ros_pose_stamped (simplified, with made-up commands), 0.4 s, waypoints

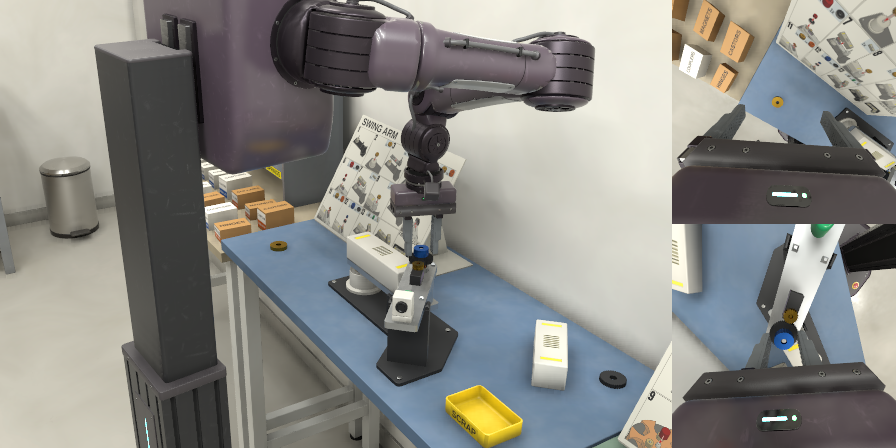R 364 -59 183, 0 0 -100, -88 47 -1, 38. L 426 447 252, -1 0 -100, 40 -92 0, 110. Base. Camera -475 -977 772, 53 75 -40, 82 -58 -1
right_pose: {position: {x: 0.3637, y: -0.0594, z: 0.1833}, orientation: {x: -0.517, y: 0.856, z: -0.002, w: 0.001}}
right_gripper: {position: 0.0380}
left_pose: {position: {x: 0.4261, y: 0.4466, z: 0.2524}, orientation: {x: 0.979, y: 0.205, z: -0.003, w: 0.000}}
left_gripper: {position: 0.1100}
base: {forward: 0.0000, left: 0.0000, turn_left: 0.000}

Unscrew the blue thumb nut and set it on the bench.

right_pose: {position: {x: 0.3636, y: -0.0591, z: 0.1838}, orientation: {x: -0.517, y: 0.856, z: 0.000, w: 0.004}}
right_gripper: {position: 0.0000}
left_pose: {position: {x: 0.4262, y: 0.4466, z: 0.2523}, orientation: {x: 0.979, y: 0.205, z: -0.003, w: 0.000}}
base: {forward: 0.0001, left: 0.0000, turn_left: 0.000}
